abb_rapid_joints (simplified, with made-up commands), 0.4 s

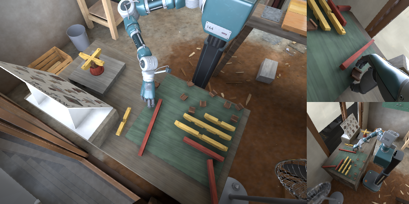R joints 66 55 -91 112 46 -44 37, 505 -106 875, 0 -1 -100, 83 56 0, 55, tips 15 12 124, 24 82 125, 6 82 125, -10 40 66, -21 39 59. Torso joints 744. Base. Camera 862 174 1707, -38 -28 -88, -59 81 0
MoveAbsJ [65.5,54.8,-91.1,111.9,46.2,-44.4,37.2], v10, fine, tool0;
g_MoveTo 55.3;
Set_thumb [14.6,11.6,124.2];
Set_index [24.2,81.8,125.1];
Set_middle [6.3,81.9,124.7];
Set_ring [-9.8,39.9,66.0];
Set_little [-21.1,39.5,59.4];
Set_torso [743.5];
Set_base [0.0,0.0,0.0];

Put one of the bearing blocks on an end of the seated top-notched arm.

g_MoveTo 25.8;
Set_thumb [14.7,27.3,124.3];
Set_index [23.5,65.1,125.2];
Set_middle [6.3,66.5,124.7];
Set_little [-20.9,39.5,59.4];
Set_base [0.2,-0.1,0.0];
